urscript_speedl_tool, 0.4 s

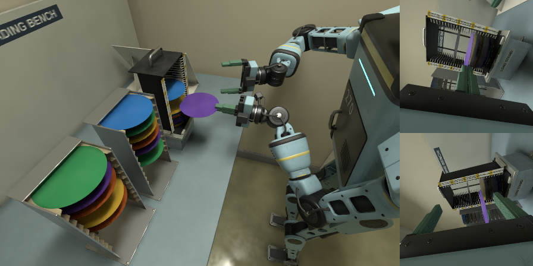R 77 433 695, -100 0 -6, 0 100 0, 110. L 48 478 574, -95 0 32, 0 100 0, 0. Base. Camera 694, -3 73 68, 100 4 0

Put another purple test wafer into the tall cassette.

speedl(in_tool([0.000, 0.000, 0.000, 0.00, 0.00, 0.00]), a=5) # right
rq_move(0) # right
speedl(in_tool([0.009, -0.001, 0.109, 0.00, 0.00, 0.00]), a=5) # left
rq_move(255) # left
set_base([0.000, 0.000, 0.000])
